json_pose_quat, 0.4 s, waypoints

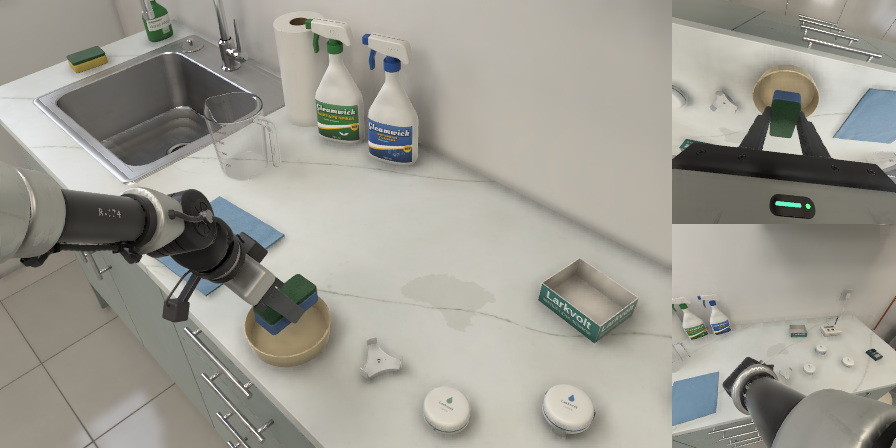R 513 211 76, 44 2 -90, -5 100 0, 46. Camera 203 -322 769, 47 58 -67, 74 -67 -7
{"arm": {"position": [0.513, 0.211, 0.076], "rotation": [0.227, -0.025, 0.974, 0.006], "gripper": 0.046}}

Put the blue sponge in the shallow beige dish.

{"arm": {"position": [0.510, 0.212, 0.076], "rotation": [0.225, -0.025, 0.974, 0.005], "gripper": 0.044}}
